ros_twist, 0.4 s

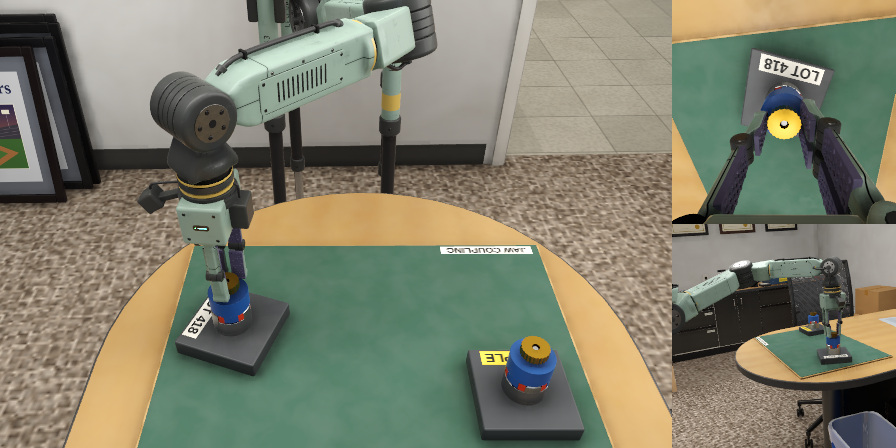R 830 -67 121, 0 0 -100, -100 2 0, 33. Base. Camera 1368 136 674, -76 -8 -64, -9 100 -1

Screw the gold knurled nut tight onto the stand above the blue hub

twist: {linear: {x: -0.001, y: 0.000, z: 0.000}, angular: {x: 0.00, y: 0.00, z: -2.09}}
gripper: {position: 0.023}
cmd_vel: {linear: {x: 0.000, y: 0.000}, angular: {z: 0.000}}
